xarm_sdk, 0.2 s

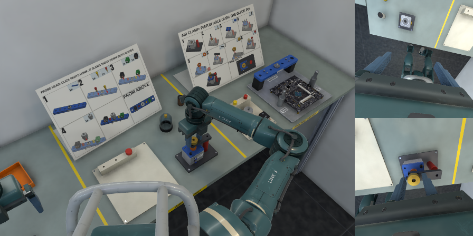R 439 -432 969, 0 0 -100, 9 -100 0, 40. L 354 138 1202, 0 0 -100, 0 -100 0, 110. Base. Camera -74 -2 1860, 54 -37 -76, -57 -82 0
right.set_servo_cartesian([438.9, -431.9, 969.0, -180.0, -0.1, 5.0])
right.set_gripper_position(312)
left.set_servo_cartesian([353.9, 137.5, 1201.7, 180.0, 0.0, 0.1])
left.set_gripper_position(850)
base.move(0.0, 0.0, 0.0)

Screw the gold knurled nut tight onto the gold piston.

right.set_servo_cartesian([439.0, -432.0, 968.9, -180.0, -0.1, 5.1])
right.set_gripper_position(12)
left.set_servo_cartesian([353.9, 137.4, 1201.5, 180.0, 0.0, 0.1])
